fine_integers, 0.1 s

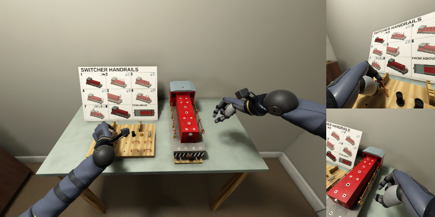R 535 -231 977, 4 42 -90, 100 0 5, 4, tips 15 32 125, 16 60 125, 6 43 74, -10 40 66, -21 39 59. L 580 232 855, 64 -9 -76, -61 -66 -44, 0, tips 9 -52 118, 18 -43 120, 6 -46 62, -11 -43 56, -22 -42 51. Base. Camera 135 -2 1375, 76 -2 -65, -2 -100 0
53501,-23074,97692,-19874,-20087,-4931,439,1537,3245,12485,1580,6035,12544,649,4332,7421,-959,3976,6643,-2098,3939,5937,58035,23195,85542,-25082,11819,-9794,0,855,-5241,11816,1838,-4305,12032,622,-4573,6207,-1051,-4289,5609,-2188,-4194,5102,0,0,0

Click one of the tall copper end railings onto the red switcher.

53499,-23075,97695,-19875,-20088,-4931,437,1546,3225,12411,1533,6000,12534,644,4353,7367,-963,3975,6651,-2082,3941,5945,58001,23260,85543,-25082,11822,-9794,11,1021,-4571,12052,1738,-5058,12281,625,-4464,6362,-1025,-4299,5629,-2138,-4144,5159,0,3,-1
